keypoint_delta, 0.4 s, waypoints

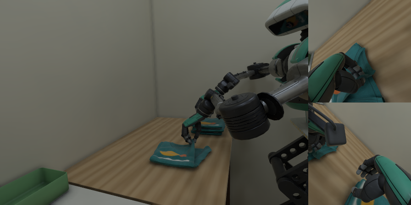R 257 226 990, -16 99 3, -97 -17 19, 33, tips 15 22 124, 21 71 125, 4 71 125, -12 72 122, -28 74 109. L 160 311 836, 5 100 -2, 93 -5 -37, 1, tips 15 -40 123, 21 -56 125, 4 -57 124, -13 -53 122, -28 -55 109. Base. Camera 1160, -1 15 99, 100 6 0

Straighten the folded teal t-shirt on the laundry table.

R493519448512499495506502510t500500500i500500500m500500500r500500500l500500500 L439452484524495492532498488t502484493i499510496m500503499r500500500l500500500 B500500500
